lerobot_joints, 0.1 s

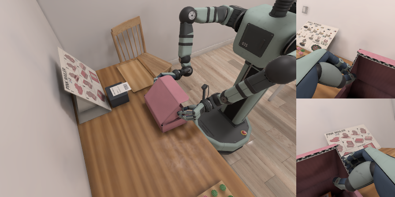R joints 105 12 21 103 -17 83 27, 616 -107 918, 80 53 -27, 59 -76 27, 30, tips 13 18 104, 17 61 105, 4 61 105, -11 61 102. L joints 106 11 23 104 -10 83 33, 617 104 923, 80 -53 -27, -59 -76 -27, 4, tips 15 -29 104, 18 -48 107, 4 -44 106, -11 -37 101. Torso joints 704. Base. Camera 899 433 1528, -23 -60 -76, -90 42 -6
{"right_j1.pos": 104.9, "right_j2.pos": 11.6, "right_j3.pos": 21.4, "right_j4.pos": 103.2, "right_j5.pos": -16.8, "right_j6.pos": 82.9, "right_j7.pos": 27.4, "right_grip.pos": 38, "right_thumb_x.pos": 12.6, "right_thumb_y.pos": 17.9, "right_thumb_z.pos": 104.3, "right_index_x.pos": 17.4, "right_index_y.pos": 61.3, "right_index_z.pos": 105.3, "right_middle_x.pos": 3.7, "right_middle_y.pos": 60.6, "right_middle_z.pos": 105.2, "right_ring_x.pos": -10.6, "right_ring_y.pos": 60.7, "right_ring_z.pos": 102.1, "left_j1.pos": 106.0, "left_j2.pos": 11.5, "left_j3.pos": 23.2, "left_j4.pos": 103.8, "left_j5.pos": -9.7, "left_j6.pos": 82.7, "left_j7.pos": 32.9, "left_grip.pos": 5, "left_thumb_x.pos": 15.0, "left_thumb_y.pos": -29.1, "left_thumb_z.pos": 104.2, "left_index_x.pos": 17.8, "left_index_y.pos": -47.7, "left_index_z.pos": 106.9, "left_middle_x.pos": 3.5, "left_middle_y.pos": -44.1, "left_middle_z.pos": 105.7, "left_ring_x.pos": -10.6, "left_ring_y.pos": -37.0, "left_ring_z.pos": 101.1, "t1.pos": 704.4, "forward.pos": 0.0, "left.pos": 0.0, "turn_left.pos": 0.0}

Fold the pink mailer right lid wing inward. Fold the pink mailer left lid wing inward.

{"right_j1.pos": 105.0, "right_j2.pos": 11.6, "right_j3.pos": 21.0, "right_j4.pos": 103.2, "right_j5.pos": -17.0, "right_j6.pos": 82.8, "right_j7.pos": 27.6, "right_grip.pos": 38, "right_thumb_x.pos": 12.6, "right_thumb_y.pos": 18.0, "right_thumb_z.pos": 104.3, "right_index_x.pos": 17.8, "right_index_y.pos": 61.7, "right_index_z.pos": 104.7, "right_middle_x.pos": 3.7, "right_middle_y.pos": 60.5, "right_middle_z.pos": 105.2, "right_ring_x.pos": -10.7, "right_ring_y.pos": 60.8, "right_ring_z.pos": 102.0, "left_j1.pos": 106.2, "left_j2.pos": 10.7, "left_j3.pos": 22.2, "left_j4.pos": 103.6, "left_j5.pos": -10.0, "left_j6.pos": 81.6, "left_j7.pos": 33.5, "left_grip.pos": 0, "left_thumb_x.pos": 13.1, "left_thumb_y.pos": -42.2, "left_thumb_z.pos": 99.9, "left_index_x.pos": 17.3, "left_index_y.pos": -36.4, "left_index_z.pos": 102.5, "left_middle_x.pos": 3.7, "left_middle_y.pos": -40.3, "left_middle_z.pos": 103.9, "left_ring_x.pos": -10.6, "left_ring_y.pos": -36.9, "left_ring_z.pos": 101.0, "t1.pos": 704.2, "forward.pos": 0.0, "left.pos": 0.0, "turn_left.pos": 0.0}
